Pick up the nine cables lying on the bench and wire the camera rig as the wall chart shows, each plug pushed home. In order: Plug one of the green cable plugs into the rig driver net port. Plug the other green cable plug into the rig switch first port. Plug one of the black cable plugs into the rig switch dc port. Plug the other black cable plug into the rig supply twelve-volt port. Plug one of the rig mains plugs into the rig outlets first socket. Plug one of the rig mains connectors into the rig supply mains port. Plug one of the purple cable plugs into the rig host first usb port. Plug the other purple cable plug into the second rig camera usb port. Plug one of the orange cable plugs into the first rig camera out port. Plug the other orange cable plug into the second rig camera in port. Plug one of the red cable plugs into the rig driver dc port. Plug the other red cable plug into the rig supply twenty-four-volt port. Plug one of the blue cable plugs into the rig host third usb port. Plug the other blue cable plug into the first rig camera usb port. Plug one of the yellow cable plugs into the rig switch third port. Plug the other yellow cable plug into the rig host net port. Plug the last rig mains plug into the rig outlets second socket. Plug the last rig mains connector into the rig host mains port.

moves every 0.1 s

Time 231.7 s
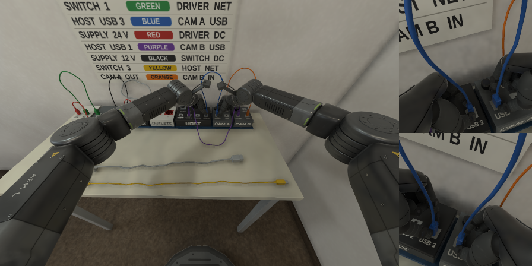C544 R523601389463593502501498600003t517533624i520559625m506545563r490543556l478541551e587554300 L506599390546589505500506400004t517467624i516441626m507455563r490457556l478458551e430562305 E500535

hold
R500521499499500498500
hold
hold
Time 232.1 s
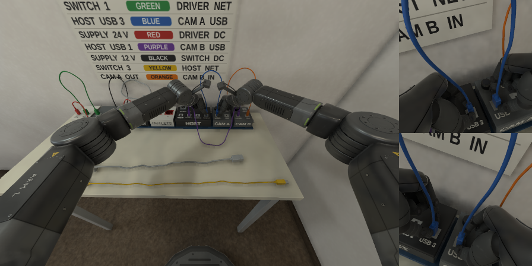C544 R524601389463593502501498600003t517534624i520559625m506545563r490543556l478541551e587554300 L506599390546589505500506400004t517467624i516442626m507455563r490457556l478458551e430562305 E500535

hold
hold
hold
hold
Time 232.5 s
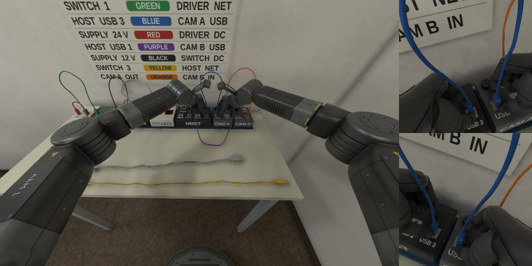C544 R524600389463593502501498600003t517534624i520559625m506545563r490543556l478541551e587554300 L506599390546589505500506400004t517467624i516442626m507455563r490457556l478458551e430562305 E500535

hold
hold
R499518499t500513496i499487495 L500511500t500478492i504523490r500501501
R499515498t499500500i500499500 L500509500t499490497i502510496m499501505r500500503l501502502
R499510499t500499500i500501500 L499506500t498504500i499494499m499501509r500504506l500501504
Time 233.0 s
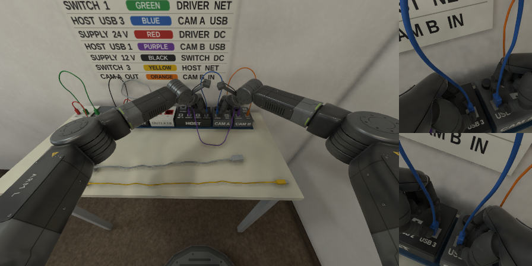C544 R524600389463593502501498600004t517534623i519562626m506545563r490543556l478541551e587554299 L506599389546589505500505400004t518467624i517441626m506456566r490457558l479459552e430562305 E500535

R499505499t500497500i501500500 L500502500t497509501i497489500m499500508r500502505l501502505
R499502499t500496500i501500499 L500500501t497511501i498488500m500500507r500501503l500501504
R500499498t499496501i500502500 L500494500r500500502l500500502e501493500
R501496497t499490501i499509500m500499504r500498504l500499502 L499491497t500503500i500497500m500500502r500500502l500500502
